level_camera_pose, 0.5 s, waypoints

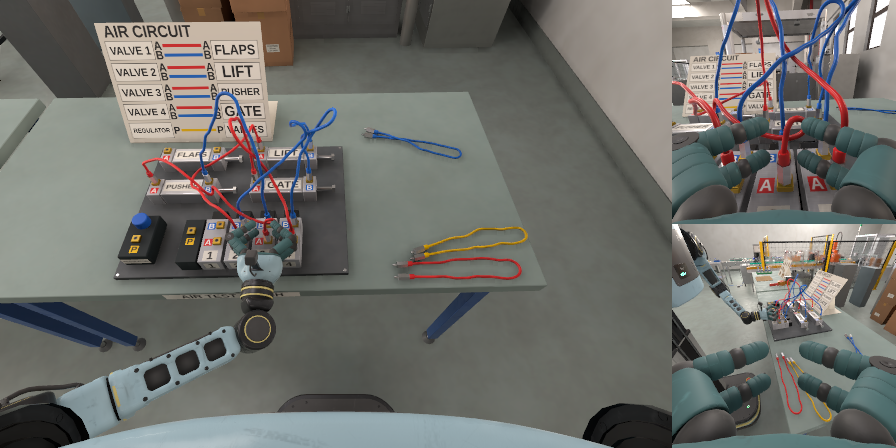R 459 295 248, -94 26 23, 23 0 97, 25, tips 19 -21 109, 19 21 109, -19 21 109, -19 -21 109. L -149 549 360, -1 -8 100, 100 5 2, 27, tips 19 23 109, 19 -21 109, -19 -21 109, -19 21 109. Base. Head 0 57. Camera 1478, 0 84 54, 100 0 0
R615574312406526523523500597025t500500500i500500500m500500500r500500500 L463637340499492600600505502027t500500500i500500500m500500500r500500500 B500500500 E500500

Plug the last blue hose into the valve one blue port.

R615574312406526523523500597026i500501500m500501500r500499500 L462630322515512598599500485027t500499500i500498500 E499500
